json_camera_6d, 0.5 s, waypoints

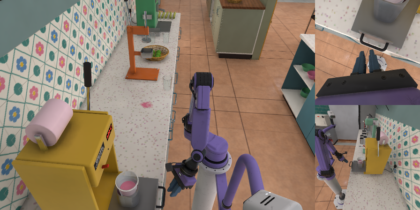R 62 358 946, -43 81 41, -42 -58 70, 14. Camera 995, 0 -78 -63
{"arm": {"position": [0.062, 0.358, 0.946], "rotation": [-0.803, -0.130, -0.581, -0.416, -0.576, 0.704], "gripper": 0.014}}

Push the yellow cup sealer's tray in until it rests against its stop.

{"arm": {"position": [0.056, 0.403, 0.978], "rotation": [-0.798, -0.082, -0.598, -0.459, -0.561, 0.689], "gripper": 0.000}}
